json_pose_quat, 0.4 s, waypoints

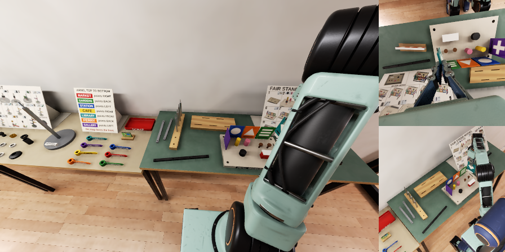R 448 -296 210, -1 0 -100, -14 99 0, 4. Base. Camera 1 140 618, 70 4 -72, 6 -100 0
{"arm": {"position": [0.448, -0.296, 0.210], "rotation": [0.003, 0.068, -0.998, -0.002], "gripper": 0.004}, "base": [0.000, 0.000, 0.000]}

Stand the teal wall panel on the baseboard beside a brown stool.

{"arm": {"position": [0.447, -0.318, 0.145], "rotation": [-0.002, -0.002, -1.000, 0.001], "gripper": 0.000}}
